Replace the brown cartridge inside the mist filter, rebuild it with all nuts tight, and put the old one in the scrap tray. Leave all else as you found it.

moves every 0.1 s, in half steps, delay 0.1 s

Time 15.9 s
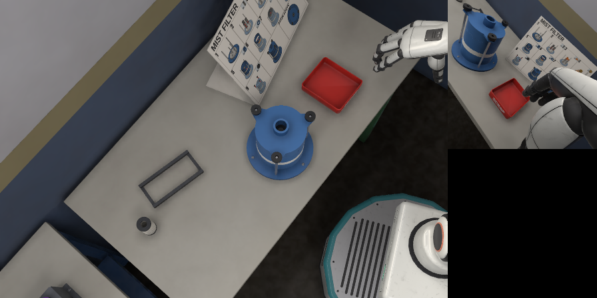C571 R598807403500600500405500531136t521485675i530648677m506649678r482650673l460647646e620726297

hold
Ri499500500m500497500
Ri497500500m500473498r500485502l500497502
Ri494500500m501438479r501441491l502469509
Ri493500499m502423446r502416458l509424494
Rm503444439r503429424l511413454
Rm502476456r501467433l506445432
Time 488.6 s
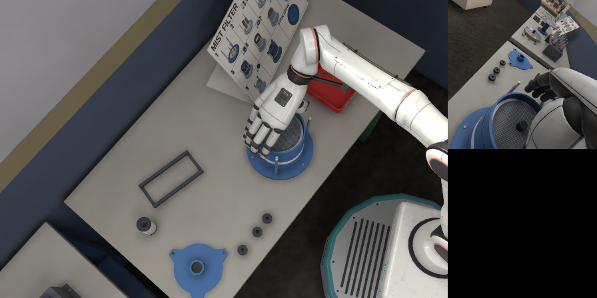C571 R511820367499600497432497427136t522474669i530659671m505659672r482660667l462650644e594735319

R504506495507500498500l499505496
hold
hold
Rt498499500i500496502m500496503r499496503
Rt500512505i500489504m500489502r499489503
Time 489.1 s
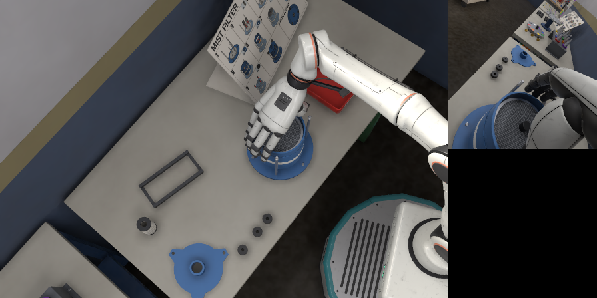C571 R511821367500600500432500427136t521474669i530658671m505659672r482660667l462651643e594734318

Rt501516506m500489502r499489503
Rt501507503i500489503m500489501r500489503
Rt501502501i500489503m500491502r500489502
Rt500498500i500489503m500491502r500489502
Rt501504501i500489502m500490501r500489502
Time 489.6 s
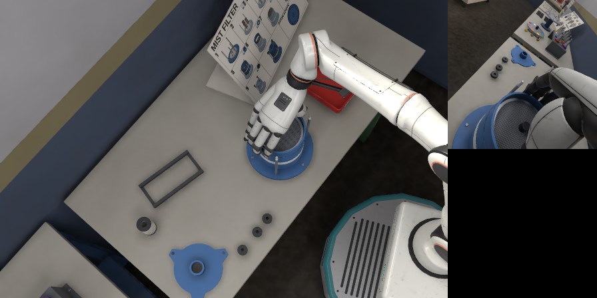C571 R511821367500600500432500427136t522483674i530642676m505644675r482641672l462651643e594734318

R502500501t501509502i500489502m500489501r501489501
Rt502513503m500489501r501489501
Rr501489501
Rt500512503r501489501
Rt500510502i499492501m500492500
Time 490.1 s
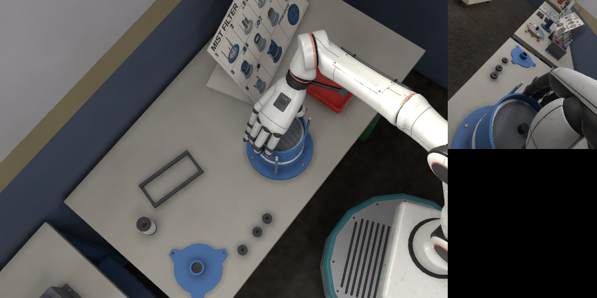C571 R511821366500600500432500426132t524485675i531638677m505640676r482634673l462651643e594734318

Rt500516502
Rt501522503
Rt500520503
Rm500491500
Rt498517502i499490501r501490500
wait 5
R502498499
R502496499
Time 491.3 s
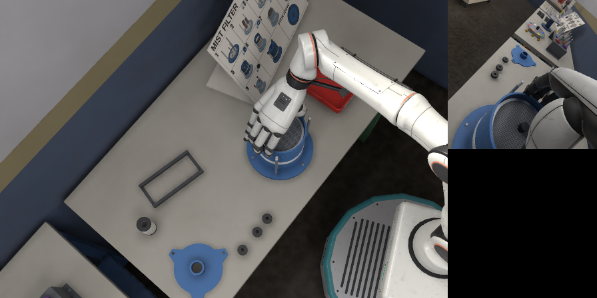C571 R511821367500600500433500426131t526489675i530640676m505642676r482635673l462651643e594734318

R502492499
R502490499
R502488499
R501488498
R501490498
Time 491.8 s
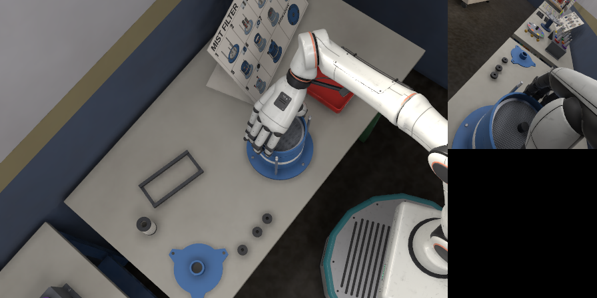C571 R511820367500600500432500427131t527489675i530640676m505642676r481635673l462651643e594734318

R502490499
R502490499
R502490499
R502492499
hold
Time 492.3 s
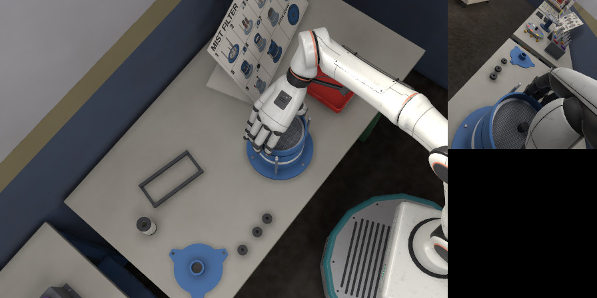C571 R511818367500600500432500427131t527489675i530640676m505642676r481635673l462651643e594734318

hold
R502488499
R502482499
R502474499
R501468496
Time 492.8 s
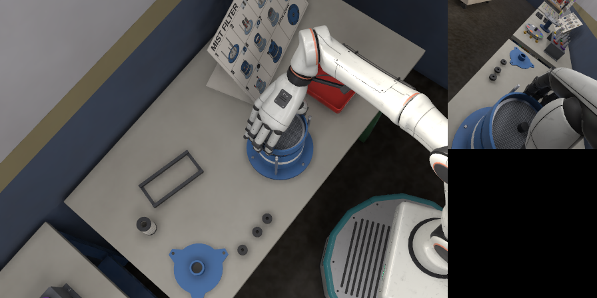C571 R511815367500600500432500427131t527489675i530640676m505642676r481635673l462651643e595734317

R501456496
R502448499
R506438502
R511434505
R523444519
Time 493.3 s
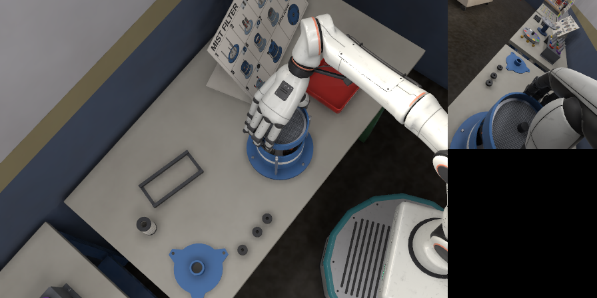C571 R512801367500600500432500427131t527489675i530640676m505642676r481635673l462651643e596733316

R538460534
R547480545
R550492548499502498500
R552500551499510498500
R552500551501520498500
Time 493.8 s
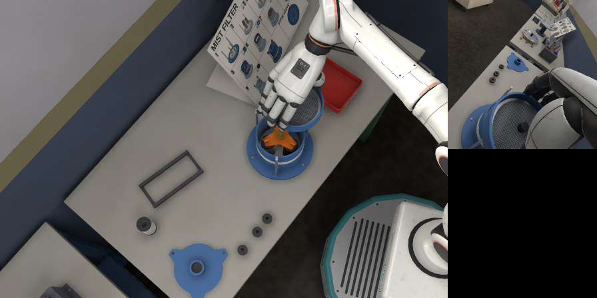C571 R524796380500600499430499429131t527489675i530640676m505642676r481635673l462651643e598734320

R552502549502524499500
R553502547502524501500
R553500547500524500500
R552498549501524498500
R551500546502524499500
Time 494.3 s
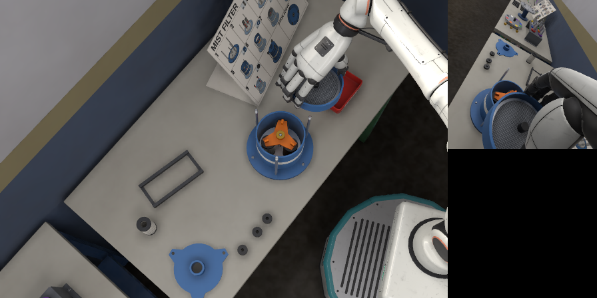C571 R538797394500600499415499447131t527489675i530640676m505642676r481635673l462651643e604733322

R551502546502524499500
R553500547502524499500
R552498549502524501500
R552498549502524501500
R554498549502522499500
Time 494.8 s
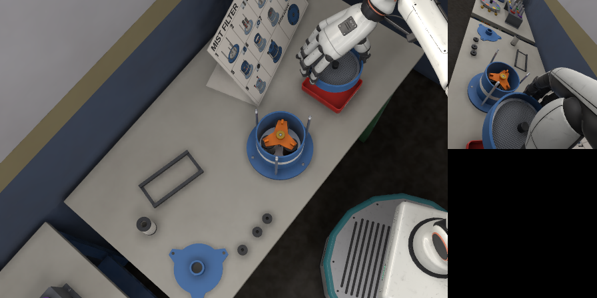C571 R552799408499600499405499468131t527489675i530640676m505642676r481635673l462651643e609734325

R551498545502522499500
R551500545502524499500
R551500545502524499500
R551500546502524499500
R549500546502524501500
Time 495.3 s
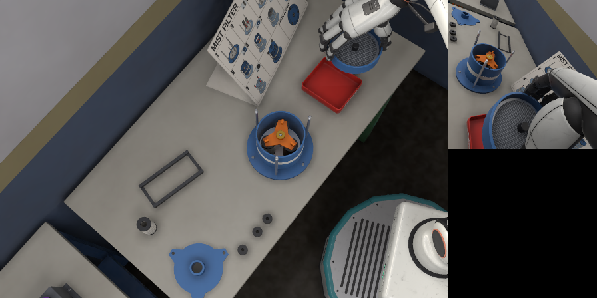C571 R566799421500600499400500491131t527489675i530640676m505642676r481635673l462651643e613735328

R548502548502524499500
R550502548502524499500
R551500546502524499500
R552502549502524499500
R548508548502524499500
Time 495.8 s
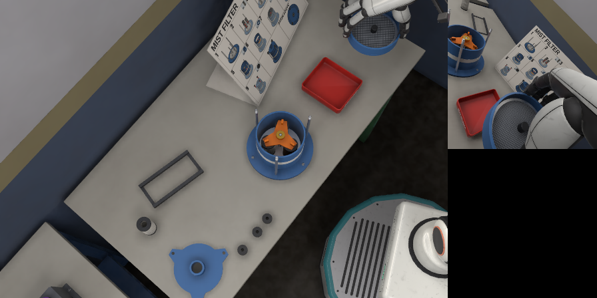C571 R579801435500600499401500514131t527489675i530640676m505642676r481635673l462651643e617738334

R541524539502524499500
R530542526502524501500
R516556511502524501500
R504564501502524499500
R499566498505524497500
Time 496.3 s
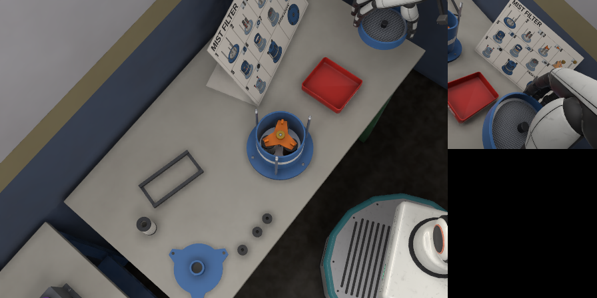C571 R586814442499600498407500537131t527489675i530640676m505642676r481635673l462651643e619738334

R497568495504522499500
R497566495502512499500
R497566495
R497566495502500501500
R499566496
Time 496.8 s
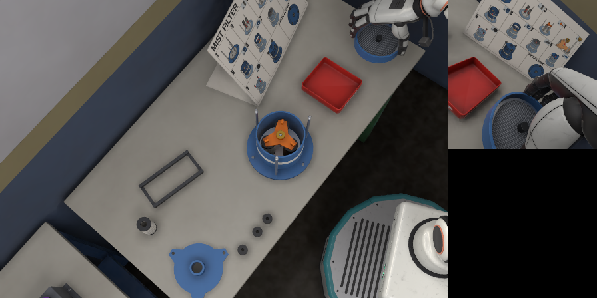C571 R586834442500600499412500547131t527489675i530640676m505642676r481635673l462651643e618738334

R499558496
R499548496
R499536498
R501528498
R501512498
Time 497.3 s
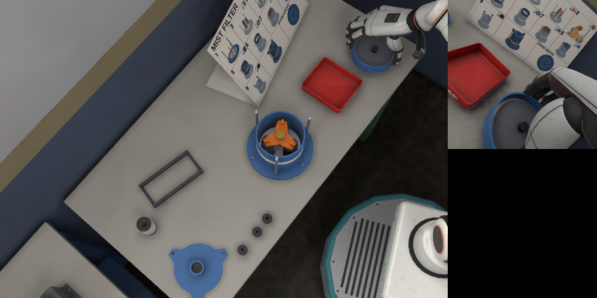C571 R586847442500600499412500547131t527489675i530640676m505642676r481635673l462651643e618741338

hold
hold
hold
R499500498
R499504498
hold
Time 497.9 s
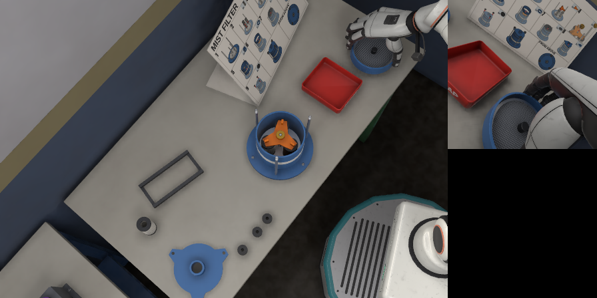C571 R586848442500600500412500547131t527489675i530640676m505642676r481635673l462651643e618741338

R501498498
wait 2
R501498498
R501500498
R501500498
R499500498
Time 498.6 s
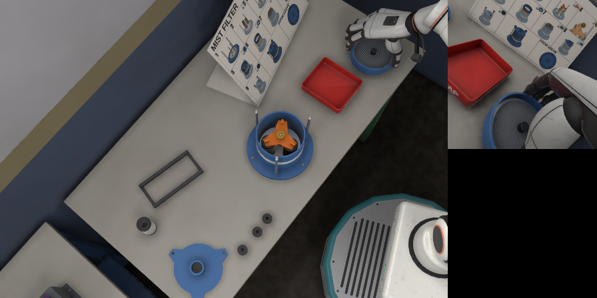C571 R586850442500600500412500547131t527489675i530640676m505642676r481635673l462651643e618741339

R498502499
R499502498
R501500498
R501500498
R501502498
